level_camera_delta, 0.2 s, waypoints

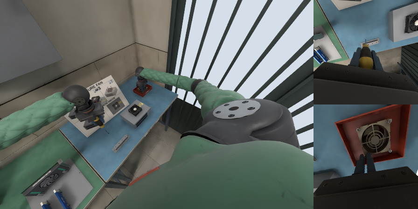R -138 722 788, 0 100 1, 59 -1 81, 8. L -319 512 297, 1 100 0, 91 -1 42, 29. Base. Head -38 50. Camera 772, 0 77 64, 100 0 0

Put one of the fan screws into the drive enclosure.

R500492499500500500497 L500500500500500500471 B500500500
